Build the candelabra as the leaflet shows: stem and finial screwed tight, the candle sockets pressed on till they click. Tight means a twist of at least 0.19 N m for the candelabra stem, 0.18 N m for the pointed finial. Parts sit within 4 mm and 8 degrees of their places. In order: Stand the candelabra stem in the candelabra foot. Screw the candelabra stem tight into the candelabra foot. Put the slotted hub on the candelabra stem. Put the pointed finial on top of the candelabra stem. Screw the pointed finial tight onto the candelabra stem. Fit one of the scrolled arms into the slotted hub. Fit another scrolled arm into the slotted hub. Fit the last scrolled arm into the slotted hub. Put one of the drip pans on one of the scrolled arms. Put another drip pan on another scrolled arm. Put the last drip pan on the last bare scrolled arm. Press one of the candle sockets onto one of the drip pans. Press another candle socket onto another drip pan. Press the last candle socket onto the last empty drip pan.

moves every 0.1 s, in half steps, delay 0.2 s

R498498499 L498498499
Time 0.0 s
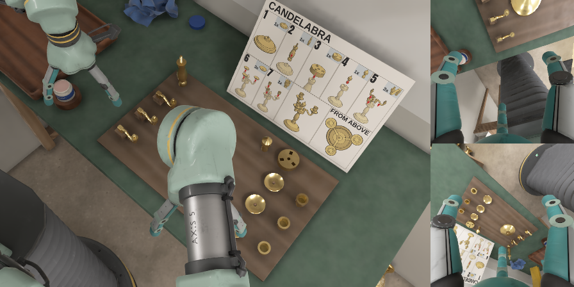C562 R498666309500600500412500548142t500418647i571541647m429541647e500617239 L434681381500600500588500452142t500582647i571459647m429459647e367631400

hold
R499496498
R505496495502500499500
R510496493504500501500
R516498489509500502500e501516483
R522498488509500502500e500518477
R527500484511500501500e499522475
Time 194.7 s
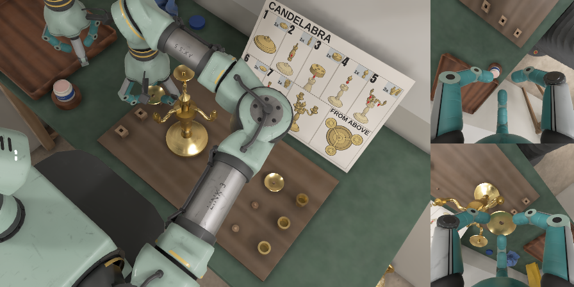C562 R469691382500600500411500546042t500469635i525513632m475513632e522645339 L426685407500600500543500410035t500525632i522488632m478488632e356630409

hold
R503508481499500496500
R503518468496500493500
R506526461495500491500
R505526465496500493500
R503524474
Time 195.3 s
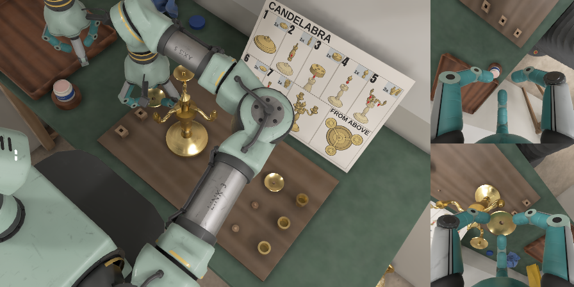C562 R470693379503600498411504546042t500469635i525513632m475513632e523646338 L426685407500600500543500410035t500525632i522488632m478488632e356630409

R501520483
R500516492
R501514496
R499512496
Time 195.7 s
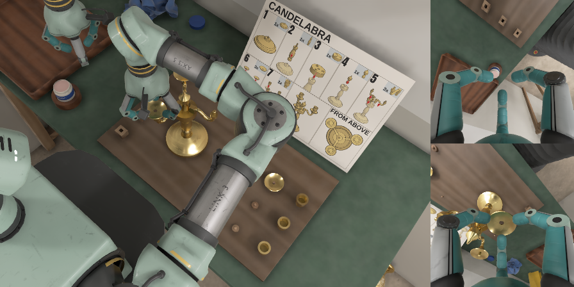C562 R470697376505600497411506546042t500469635i525513632m475513632e524648338 L426685407500600500543500410035t500525632i522488632m478488632e356630409

R501512496
R501512496
R501512496
hold
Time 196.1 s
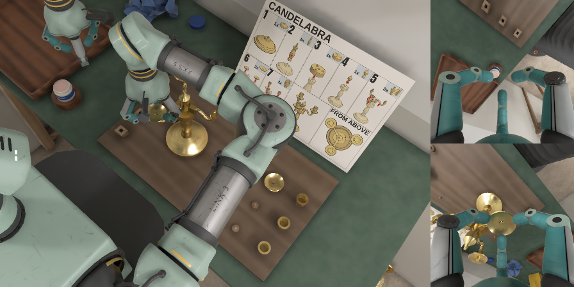C562 R470700376505600497411506546042t500469635i525513632m475514632e525650338 L426685407500600500543500410035t500525632i522488632m478488632e356630409

R501502496
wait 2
Rt500501500i495499498m505498498
Rt500499500i499500500m501500500
Rt500498500i501501500m499501500
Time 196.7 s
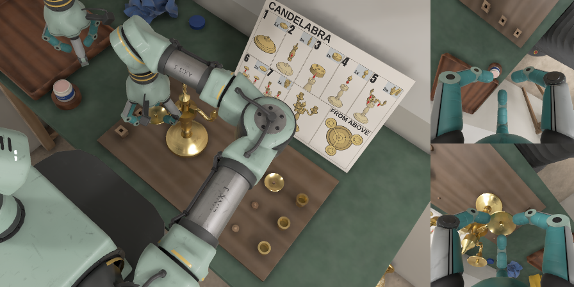C562 R470701375505600497411506546042t500469635i525513632m475514632e525651338 L425685407500600500543500410035t500525632i522488632m478488632e356630409

Rt500497500i503501500m497502500
Rt500496501i504502502m496502502
Rt500494504i507504507m493504508
Rt500493506i507504508m494504508
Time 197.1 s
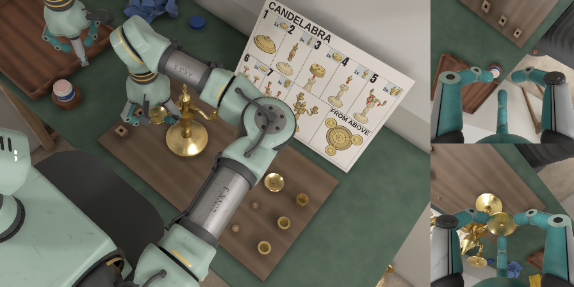C562 R470701375505600497411506546048t500466635i527515633m472515633e525651338 L426685407500600500543500410035t500525632i522488632m478488632e356630409

Rt500496505
hold
Rt500499502i500501501
Rt500501500
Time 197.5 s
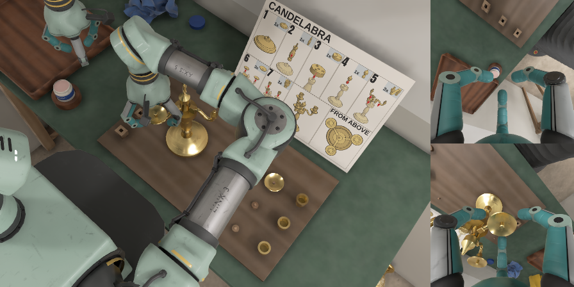C562 R470701375505600497411506546062t500461641i534519640m466519640e525651338 L426685407500600500543500410035t500525632i522488632m478488632e356630409

hold
Rt500501499
hold
hold
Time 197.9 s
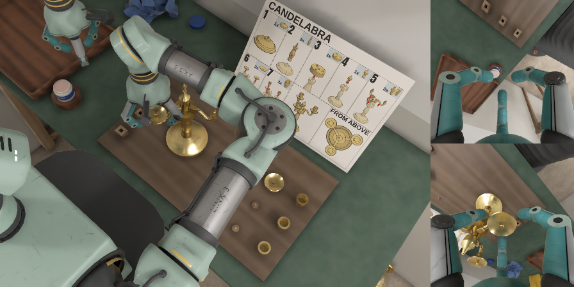C562 R470701375505600497411506546062t500461641i534519641m466519641e525651338 L426685407500600500543500410035t500525632i522488632m478488632e356630409

hold
R499486498
R499466498
R507442496500498500500
R520426490500494500500
R549428482500488500500
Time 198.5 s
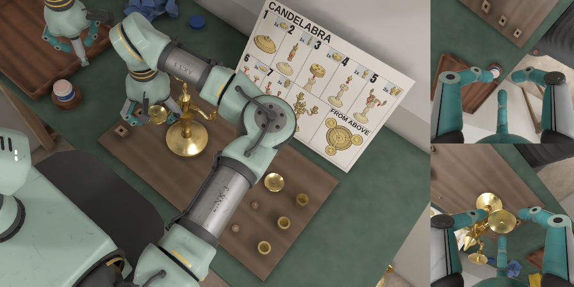C562 R470697376505600497411506545062t500461641i534519641m466519641e525648338 L426685407500600500543500410035t500525632i522488632m478488632e356630409

R586442472501484502500
R619466458501480502500
R642490450499476502500
R649508448499474502500
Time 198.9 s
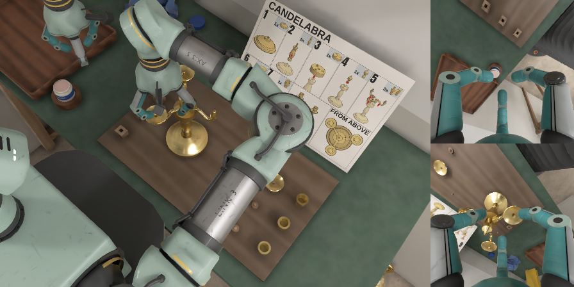C562 R482687372505600498408505538062t500461641i534520641m466519641e534640329 L425685407500600500543500410035t500525632i522488632m478488632e356630409

R650522450501474502500e591518396
R647530453501476502500
R646534457501478502500
R643544460501476502500
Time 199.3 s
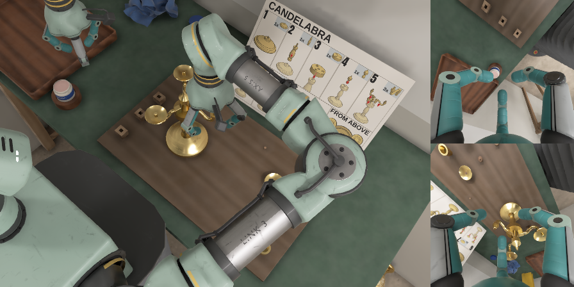C562 R511691363503600499402503522062t500461641i534520641m466519641e551641311 L426685407500600500543500410035t500525632i522488632m478488632e355630409

R639560461501474502500
R624582461501474502500
R608602464501476502500
R585620470500478500500
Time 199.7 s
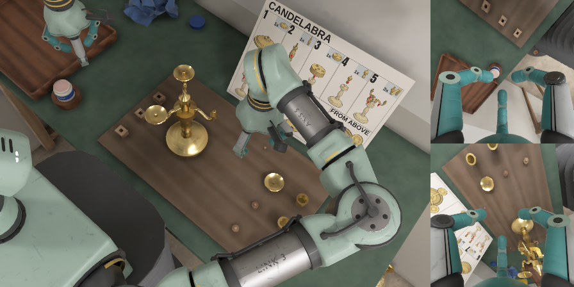C562 R532700358501600499400501509062t500461641i534519641m466519641e560647294 L426685407500600500543500410035t500525632i522488632m478488632e355631409

R564634476502478499500
R539634483502480499500
R521626486502482501500
R508602492502486499500
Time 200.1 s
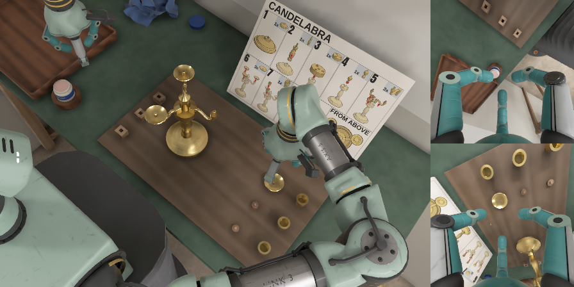C562 R545722354501600499400501495062t500461641i534519641m466519641e563659286 L426685407500600500543500410035t500525632i522488632m478488632e355631409

R501574496502490499500
R499544498
R498522501
R500510500
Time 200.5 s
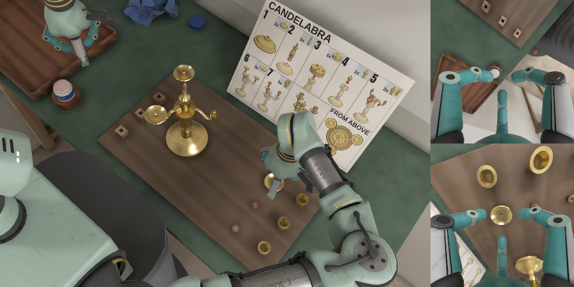C562 R546738353500600500401500488062t500461641i534519641m466519641e563668285 L426685407500600500543500410035t500525632i522488632m478488632e355631409

hold
hold
hold
hold
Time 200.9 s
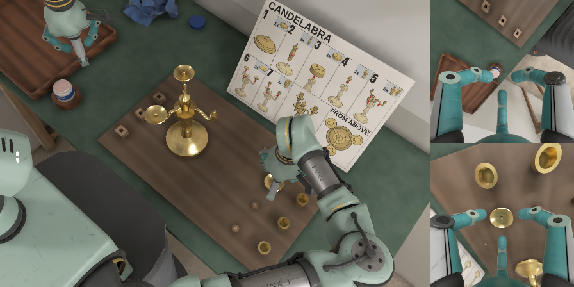C562 R546739353501600500401501488062t500461641i534519641m466519641e563669285 L426685407500600500543500410035t500525632i522488632m478488632e355631409

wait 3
R499498498
hold
hold
R495516504t500501500i498499500m502499500
R490530509t500505498i493496498m507496498
R491540507t500501499i498499499m502499499
R495536504t500505498i494497498m506497498
R498524499500500500500t500508497i491495496m509495496
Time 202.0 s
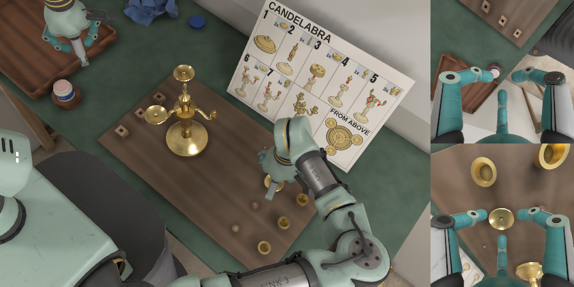C562 R545743354500600500401500488053t500464640i530517640m470517639e562672287 L426685407500600500543500410035t500525632i522488632m478488632e355631409

R499512498t500498500i503502500m497502500
hold
Rt500494501i508504501m492504502
R499500498t500498500i503502500m496502500
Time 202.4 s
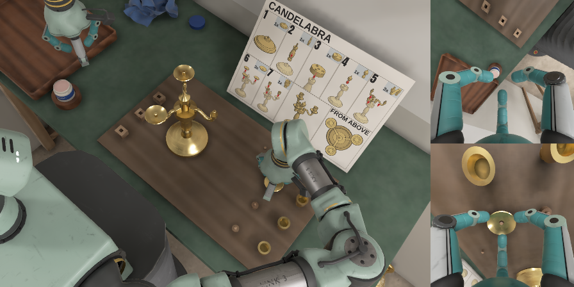C562 R545746354500600500401500488053t500464639i530517639m470517639e562674287 L426685407500600500543500410035t500525632i522488632m478488632e355631409

Rm499501500
hold
Rm501500500
Rt500505496i492495494m508495494
R499496498t500508496i498498499m503498499
Rt500504499i495497499m505497499
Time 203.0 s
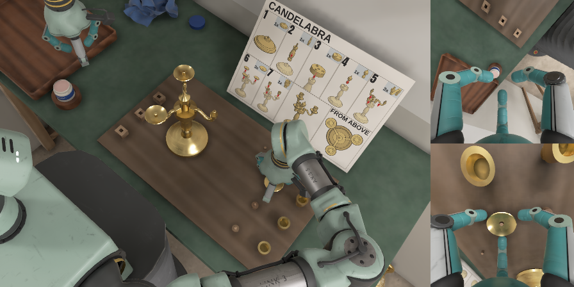C562 R545747354500600500401500488056t500464638i531518638m469518638e562674287 L426685407500600500543500410035t500525632i522488632m478488632e355631409

Rt500500499i498499497m502499497
Rt500497502m502499496
Rt500495502m497502500
R499496498i498499499m496502503
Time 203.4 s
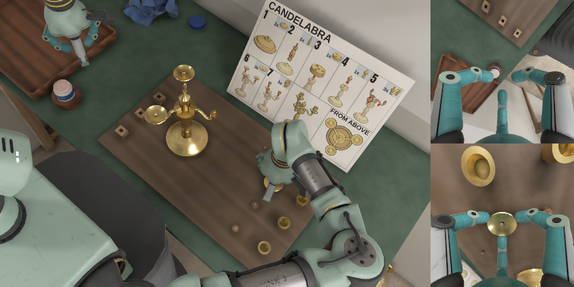C562 R545747355500600500401500488047t500467636i527515635m473516635e562674287 L426685407500600500543500410035t500525632i522488632m478488632e355631409

Rt500501499i497498499m500500499
Rt500506496i495497497m506497496
Rt500505496i498499500m502499497
Rt500506496m503498499
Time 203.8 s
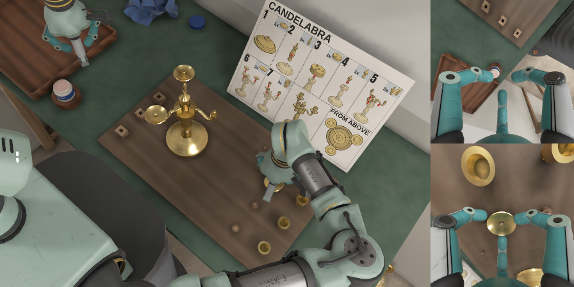C562 R545746355500600500401500488046t500466637i524514632m473516634e562674287 L426685407500600500543500410035t500525632i522488632m478488632e355631409

Rt500500499i499499500m502498499
Rt500501499i495497497m506497497
Rt500501500
Rt500502500i494497497
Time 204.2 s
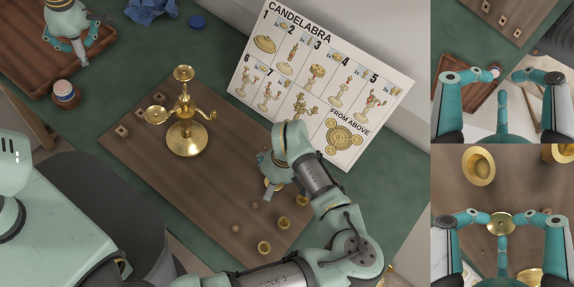C562 R545746355500600500401500488043t500468634i524514633m474515633e562674287 L426685407500600500543500410035t500525632i522488632m478488632e355631409

Rt500503500i493497497m506497498
Rt500503499i492497496m507497497
Rt500504499m508496497
hold
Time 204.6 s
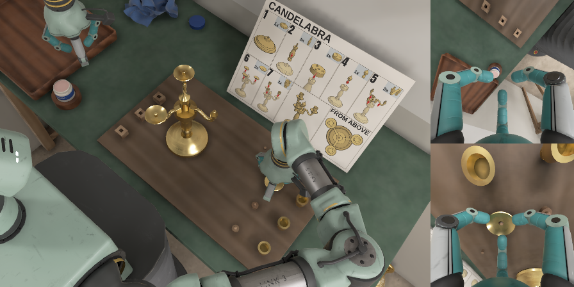C562 R545746355500600500401500488042t500469634i524513632m474515632e562674287 L426685407500600500543500410035t500525632i522488632m478488632e355631409

R499490498t500503499i491496495
R499482498
R499472498m508497496
R499466498
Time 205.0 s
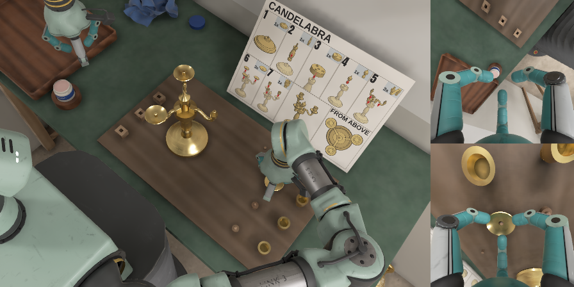C562 R545746355500600500401500488042t500469634i524513632m474514633e562673287 L426685407500600500543500410035t500525632i522488632m478488632e355631409

R499466498
R499470498
R499480498
hold
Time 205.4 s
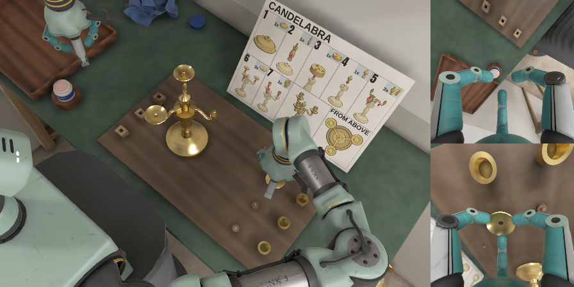C562 R545741355501600500401501488042t500469634i523513632m474514633e562670287 L426685407500600500543500410035t500525632i522488632m478488632e355631409

hold
hold
R492478502500502500500
R483456507500504500500
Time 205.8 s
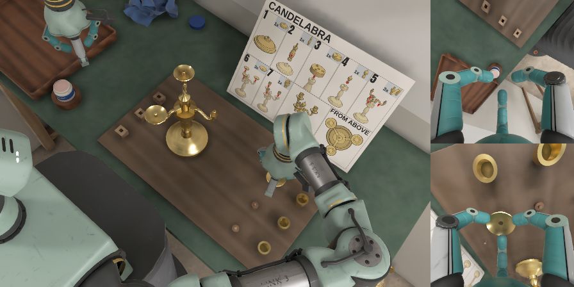C562 R545739355500600500401500488042t500469634i523513632m474514633e562670287 L426685407500600500543500410035t500525632i522488632m478488632e355631409

R467432517500506500500
R454418527500508500500
R438404540500518500500
R428394547500528500500
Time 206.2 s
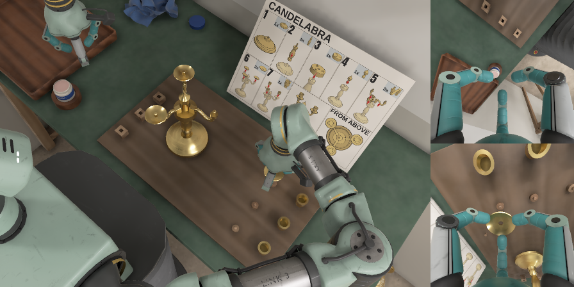C562 R540730357500600500400500491042t500469634i523513632m474514633e562665291 L426685407500600500543500410035t500525632i522488632m478488632e355631409

R421388553500534500500t500502500i491497495m509498496
R420388556500534500500
R419390558500532500500
R415394559500532500500
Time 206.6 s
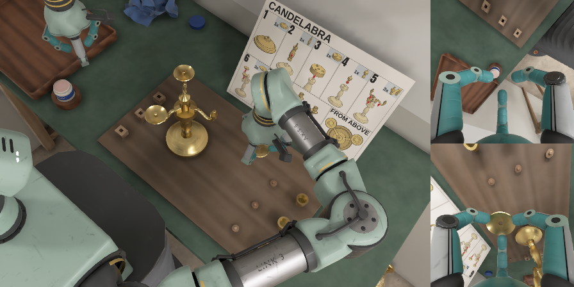C562 R526710368501600500401501512042t500469635i523513632m475515633e557655302 L426685407500600500543500410035t500525632i522488632m478488632e355630409

R414400557500536500500
R416408555501540502500
R423424551501534502500
R432446546501526502500i490497494
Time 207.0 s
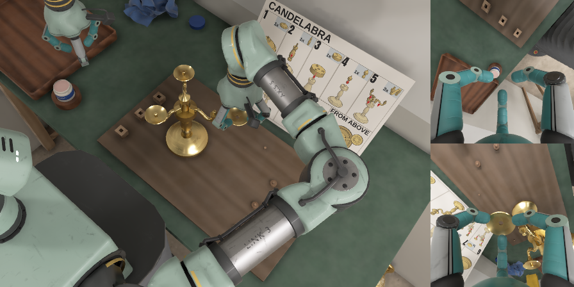C562 R511693378500600500406501533042t500469635i523513632m475515633e547645316 L425685407500600500543500410035t500525632i522488632m478488632e355630409

R451476534500516500500
R472502520500510500500
R490512507500506500500
R496510501
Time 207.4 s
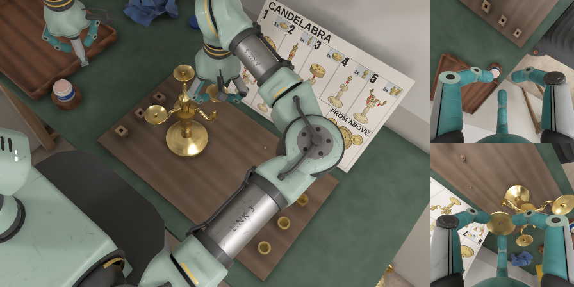C562 R504689384500600499409501542042t500469635i523513632m475515633e539641325 L425685407500600500543500410035t500525632i522488632m478488632e355630409

R499504498502502499500
hold
R499498496
R499498496
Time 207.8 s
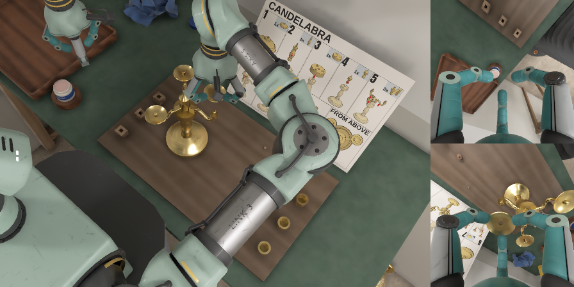C562 R503691385500600500410501543042t500469635i523513631m475515633e539642325 L426685407500600500543500410035t500525632i522488632m478488632e355630409

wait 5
R501498496
hold
hold
R501508481501500496500
R502518468500500492500
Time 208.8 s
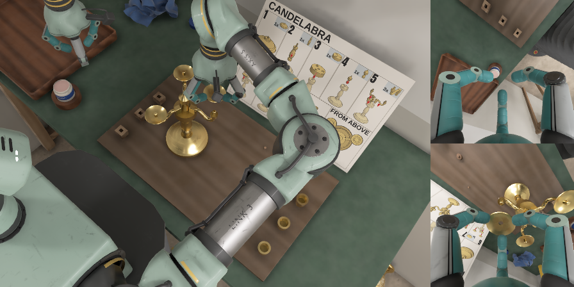C562 R503691385500600500410501543042t500469635i523513631m475515633e539643325 L426685407500600500543500410035t500525632i522488632m478488632e355630409

R502526462499500490500
R501526466500500492500
R500522477500500494500
R500520485
